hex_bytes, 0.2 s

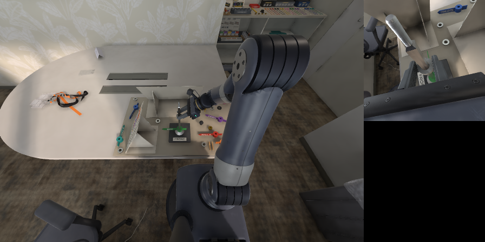R -13 549 411, -76 65 0, 1 0 100, 32. Base. Head 0 56. Camera 778, 0 83 56, 100 0 0

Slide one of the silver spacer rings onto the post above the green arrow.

7DB80982E800800800FFF800800800800800
